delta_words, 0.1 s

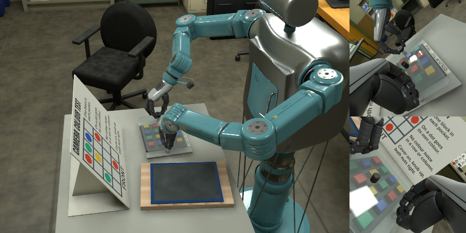R -51 968 1312, 0 100 -1, -90 0 -43, 18, tips 14 29 124, 25 61 125, 6 62 125. L -9 969 1129, 0 100 -1, 39 -1 -92, 17, tips 15 -31 124, 24 -64 125, 6 -63 126. Base. Camera 1024, 1 60 80, 100 -2 0

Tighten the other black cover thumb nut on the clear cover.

R right 1 down 1 away 1 cw 25 close 15t502513496i497492497m500493497 L down 1 cw 25 close 15t500486496i499507498m500507497 B500500500
